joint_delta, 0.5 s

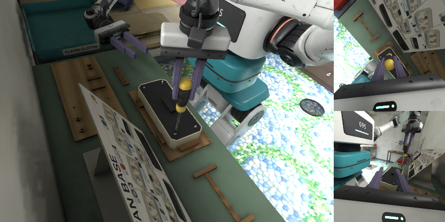R joints 73 69 -93 103 -8 69 74, 352 -123 145, -25 97 -7, 97 25 0, 44. L joints 137 40 -114 106 126 -90 115, 396 182 220, 0 0 -100, 84 -54 0, 29. Torso joints 275. Base. Camera 672 467 583, -42 -52 -74, -83 55 9

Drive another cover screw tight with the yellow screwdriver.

R500500500500500500500499 L500497502501501501504472 B500500500
